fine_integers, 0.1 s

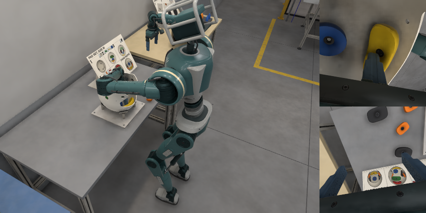R 422 -338 317, 0 0 -100, 0 100 0, 110. L 389 71 98, -33 16 -93, -94 0 34, 0. Base. Camera -299 1032 1151, 31 -67 -68, -89 -46 4
42190,-33798,31674,-8,-31389,-4,11000,38878,7106,9764,20625,-21264,-5292,0,0,0,0

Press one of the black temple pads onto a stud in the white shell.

40808,-33203,29502,126,-30567,31,11000,39787,6900,11611,20468,-21079,-5320,0,1,-10,0
